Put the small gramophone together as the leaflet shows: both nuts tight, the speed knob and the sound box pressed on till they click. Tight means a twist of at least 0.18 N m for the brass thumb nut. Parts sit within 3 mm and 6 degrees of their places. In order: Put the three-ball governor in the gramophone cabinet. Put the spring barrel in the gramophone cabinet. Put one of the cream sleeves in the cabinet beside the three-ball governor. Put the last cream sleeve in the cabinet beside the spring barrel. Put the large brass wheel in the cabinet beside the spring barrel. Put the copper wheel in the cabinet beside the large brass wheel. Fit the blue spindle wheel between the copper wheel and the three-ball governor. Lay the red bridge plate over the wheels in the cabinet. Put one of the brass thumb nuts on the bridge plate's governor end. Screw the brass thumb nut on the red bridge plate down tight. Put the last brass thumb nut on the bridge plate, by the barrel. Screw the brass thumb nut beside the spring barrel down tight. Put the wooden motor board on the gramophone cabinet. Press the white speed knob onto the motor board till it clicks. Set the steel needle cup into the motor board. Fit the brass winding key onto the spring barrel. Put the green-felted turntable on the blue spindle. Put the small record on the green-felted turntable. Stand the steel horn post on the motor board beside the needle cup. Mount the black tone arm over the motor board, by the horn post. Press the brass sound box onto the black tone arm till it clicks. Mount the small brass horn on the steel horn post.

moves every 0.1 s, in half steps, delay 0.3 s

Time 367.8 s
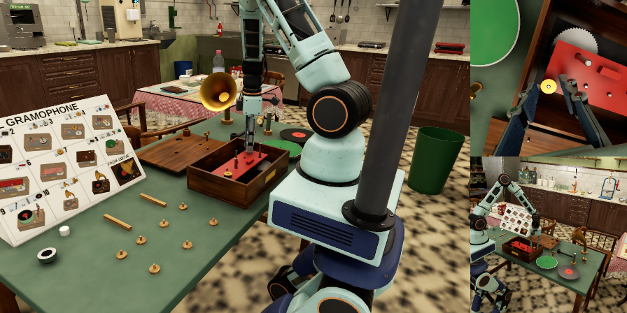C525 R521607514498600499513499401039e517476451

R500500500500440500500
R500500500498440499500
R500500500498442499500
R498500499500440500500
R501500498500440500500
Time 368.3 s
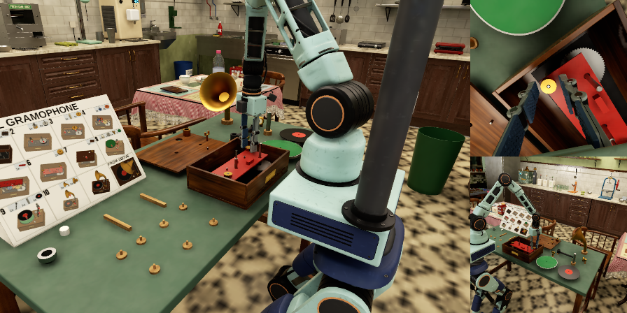C525 R521607514499600498565499424039e522474453

R501500498499440502500
R500500500499440502500
R502500501500454500500
R500500500500480500500
R499500502500496500500
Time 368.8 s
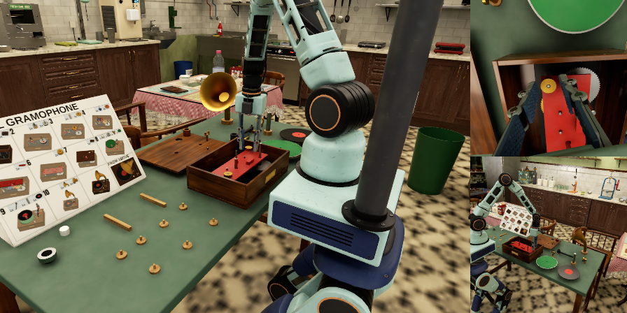C525 R521607513501600497596499472039e528473455

hold
R500500500
hold
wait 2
R500500500500500500461
hold
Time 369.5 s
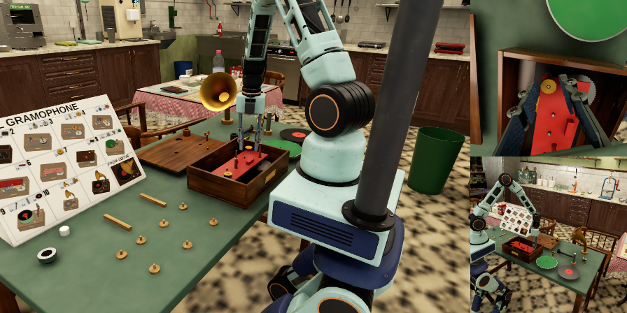C525 R521607514501600498599499487039e529473456

hold
hold
hold
hold
hold
hold
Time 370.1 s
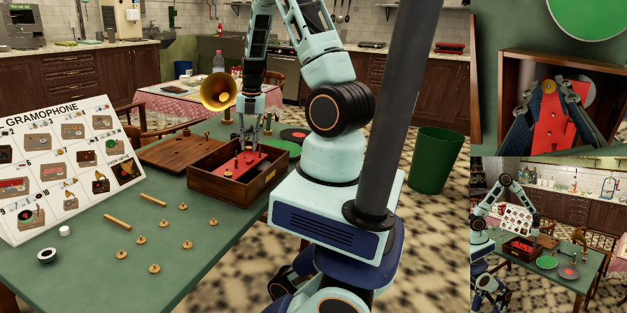C525 R521607514501600498599499487025e529473456

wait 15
R500500500500518500500
R500500500500550500500
R500500500500570500500
R500500500500578500500
R500500500500578500500
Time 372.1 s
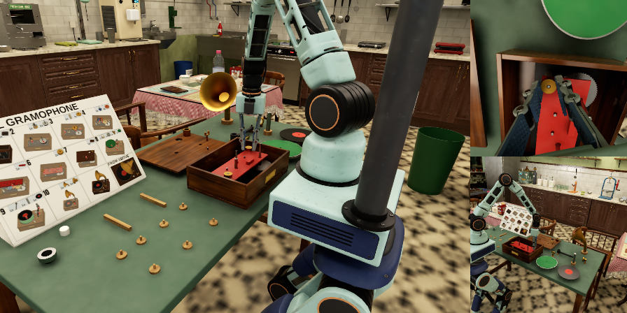C525 R521607514501600497597499476025e529473456

R500500500500578500500
R500500500500578500500
R500500500500578500500
R500500500500576500500
R501500498500578500500
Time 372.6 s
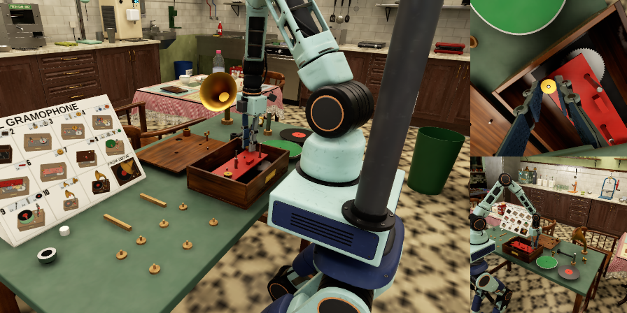C525 R521607514499600498556499417025e523474454

R501500498501576498500
R500500500501576498500
R500500500500578500500
R500500500500578500500
R500500500500578500500
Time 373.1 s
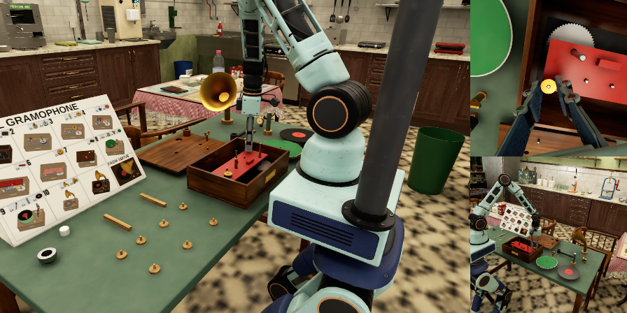C525 R521607514497600499485499401025e516477451

R501500498500578500500
R501500498498578499500
R500500500498576499500
R500500500500576500500
R500500500500576500500
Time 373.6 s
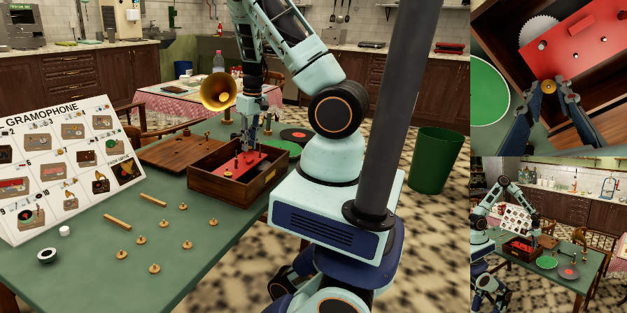C525 R522608513497600501421499438025e509481448

R500500500500578500500
R500500500500560500500
R500500500500526500500
R500500500500506500500
hold
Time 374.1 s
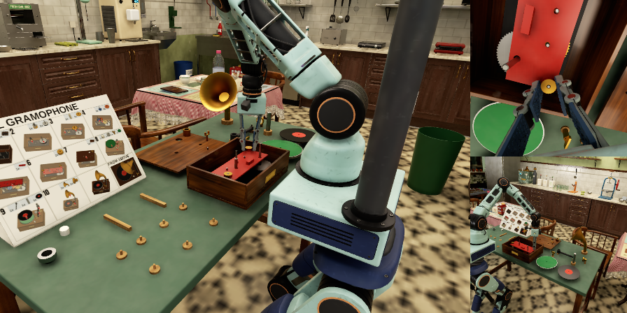C525 R521608513499600503400499507025e501486445

hold
R500500500500500500514
hold
hold
hold
hold
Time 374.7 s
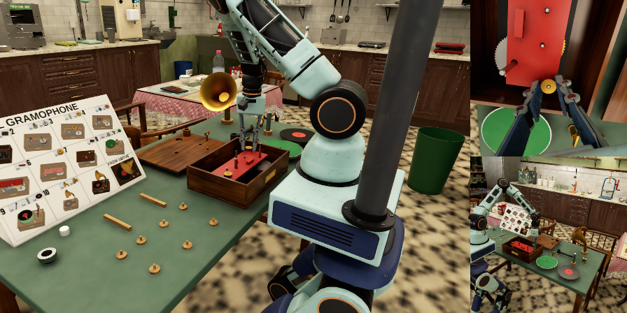C525 R521608513499600503401499513026e500487445

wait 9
R500500500500486500500
R500500500500462500500
R500500500500444500500
R500500500500440500500
R500500500500440500500
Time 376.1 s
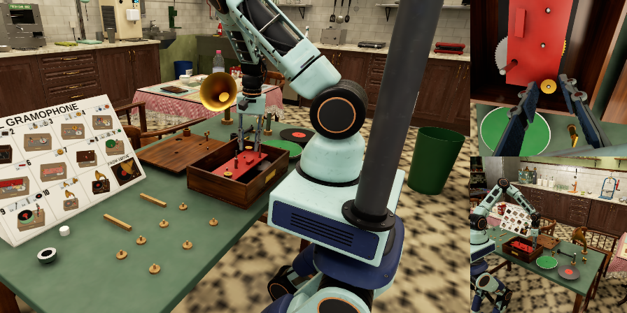C525 R521608513499600503400499509039e500487445

R499500502500440500500
R500498500500442500500
R500498500500440500500
R500500500500440500500
R500500500500440500500
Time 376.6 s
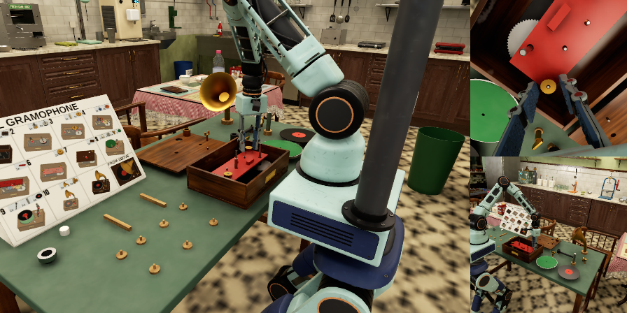C525 R521608513498600501411499454039e506482447

R500500500500440500500
R500500500500440500500
R500500500500440500500
R500500500500440500500
R500500500500440500500
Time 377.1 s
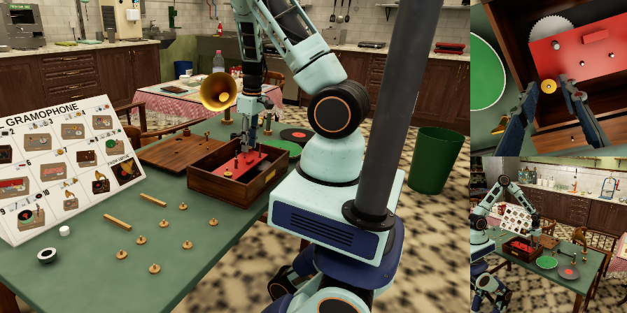C525 R521608513498600500450499413039e512479449

R500500500500440500500
R500500500500440500500
R503500499500440500500
R500500500500440500500
R500500500500442500500
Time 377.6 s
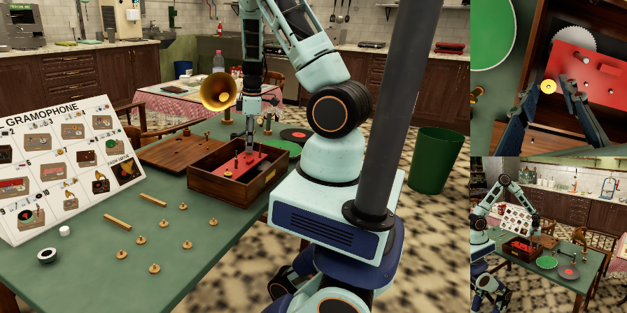C525 R521608514498600499507499400039e518476452

R500500500500440500500
R500500500498440499500
R500500500498440499500
R497500501499440502500
R500498500499440502500
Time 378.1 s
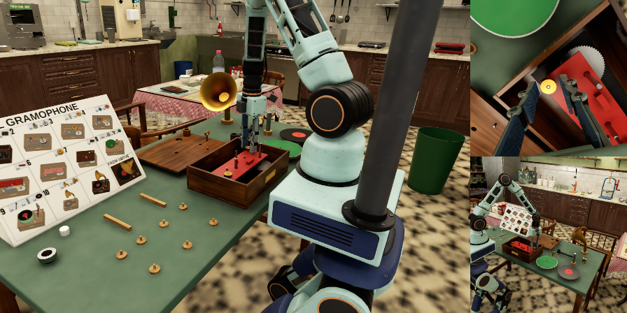C525 R521608514499600498560499420039e523474454

R500498500500440500500
R500500500500440500500
R501502498500456500500
R500500500500480500500
hold
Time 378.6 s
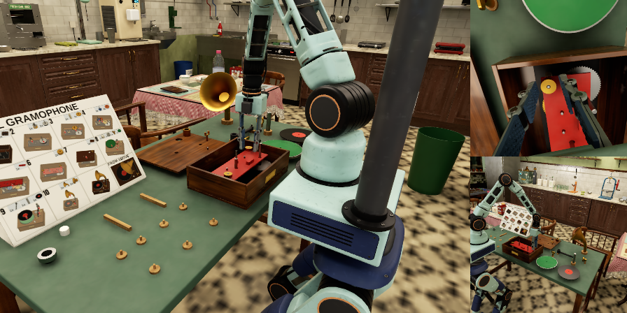C525 R521607514501600497594499467039e528473456

R500500500
hold
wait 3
R500500500500500500461
hold
hold
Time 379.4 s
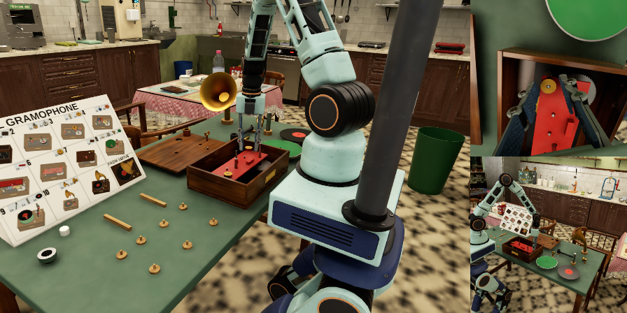C525 R521608514501600497599499487039e530473456

hold
hold
hold
hold
hold
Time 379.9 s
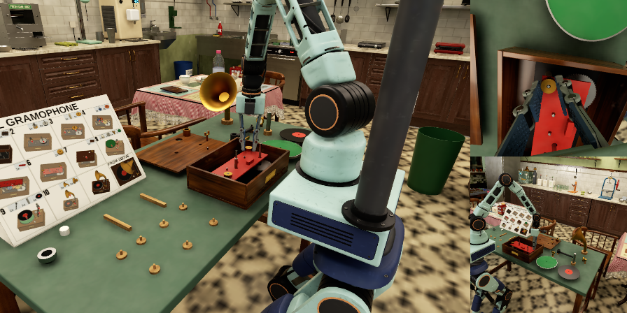C525 R521608514501600497599499487025e530473456

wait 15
R500500500500518500500
R500500500500550500500
R500500500500572500500
R500500500500576500500
R500500500500578500500
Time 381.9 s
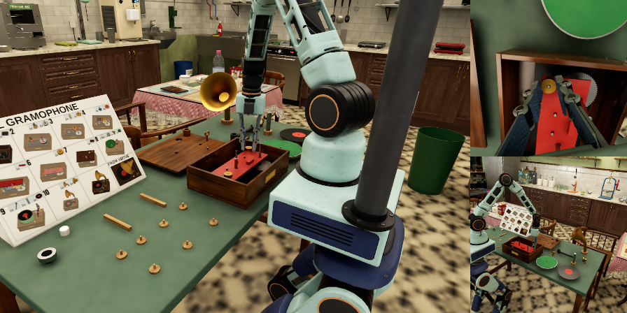C525 R521608514501600497597499476025e529473456

R500500500500576500500
R500500500500576500500
R500500500500578500500
R500500500500578500500
R500500500501576498500
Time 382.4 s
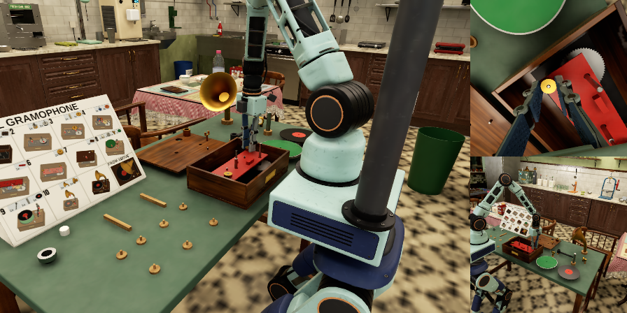C525 R521608514499600497556499417025e523474454

R501500498501578498500
R501500498500578500500
R500500500500578500500
R500500500500578500500
R500500500500476500500
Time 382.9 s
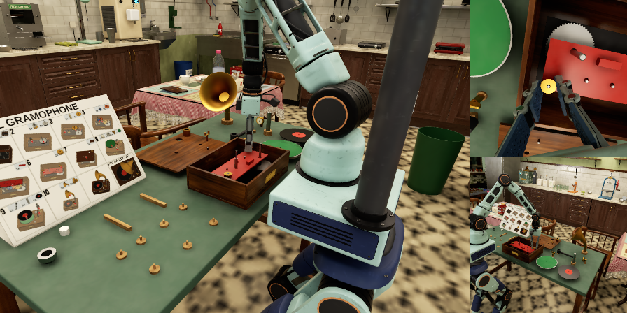C525 R521608514497600499484499401025e517477451

hold
hold
hold
hold
R500500500500500500516
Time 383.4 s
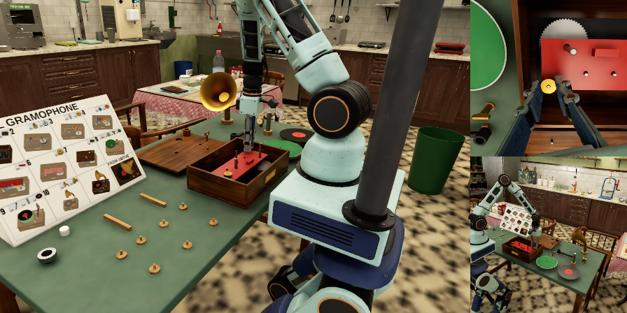C525 R521608514497600499473499404023e515478451

hold
hold
hold
hold
hold
hold
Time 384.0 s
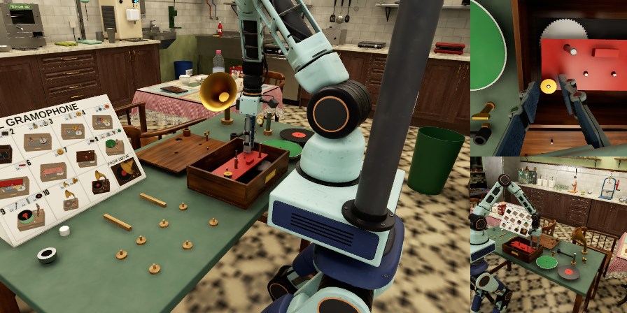C525 R521608514497600499473499404040e515478451

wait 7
R500500500500490500500
R500500500500466500500
R500500500500448500500
R500500500500440500500
R500500500500440500500
R502500501500440500500
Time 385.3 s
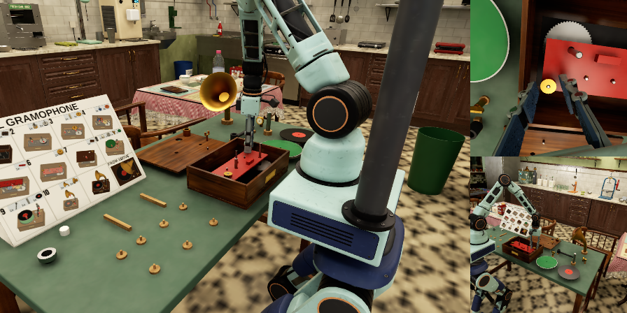C525 R521608514497600499490499401039e516477451

R502500501500440500500
R500498500500440500500
R498498499500440500500
R500500500500450500500
R500502500500474500500
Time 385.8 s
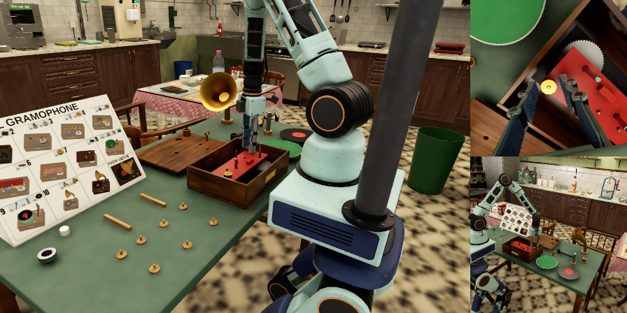C525 R521608514498600498546499411039e521475453

hold
hold
hold
hold
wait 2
R500498500500500500461
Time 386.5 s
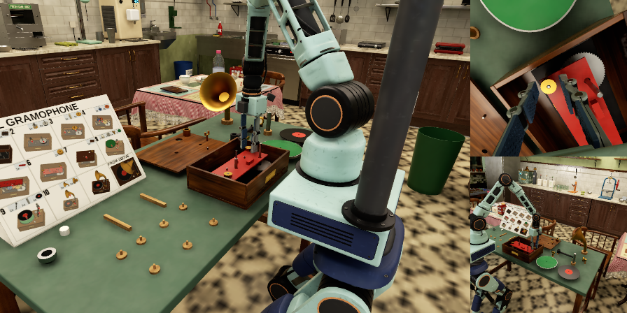C525 R521608514499600497570499428039e524474454

hold
R500500500
hold
hold
hold
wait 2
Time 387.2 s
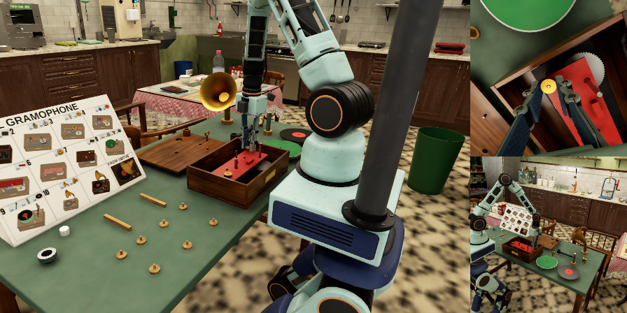C525 R521608514499600497570499428025e524474454

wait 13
R500500500
hold
hold
R500500500500504500500
R500500500500512500500
R500500500500518500500
R500500500500522500500
R500500500500522500500
R500500500500522500500
